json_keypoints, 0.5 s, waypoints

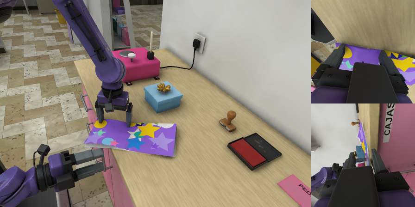R 524 52 26, 68 73 -10, -1 -13 -99, 45. L 484 235 13, 0 0 -100, 99 17 0, 94. Camera 759 -251 517, -20 77 -60, 95 30 7
{"right": {"points": [442.2, -34.7, 38.5, 524.1, 56.7, 58.6, 523.7, 48.1, -6.1]}, "left": {"points": [483.7, 234.6, 133.1, 539.5, 244.9, 13.1, 427.5, 225.4, 13.2]}}

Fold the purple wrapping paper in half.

{"right": {"points": [421.1, -65.3, -1.0, 506.0, 19.8, 30.6, 505.8, 19.2, -34.7]}, "left": {"points": [543.3, 187.5, 129.0, 590.5, 219.0, 8.9, 495.6, 155.8, 9.1]}}
